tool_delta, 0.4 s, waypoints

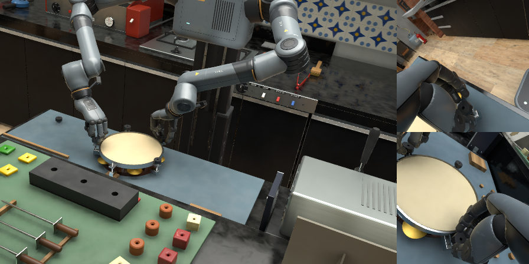R -248 735 1225, 0 100 2, 71 2 -70, 18, tips 17 29 123, 25 64 124, 6 64 125, -13 41 61. L -20 737 1286, 2 100 -1, 66 -2 -75, 31, tips 17 -23 123, 26 -70 125, 6 -71 124, -13 -40 66. Base. Camera 815, 7 48 88, 99 -14 0

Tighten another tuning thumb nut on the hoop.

R501502500498500554485t502510498i500497499m500494498r500501497 L498497500501500437500t500500500i500500500m500501500r500500501 B500500500
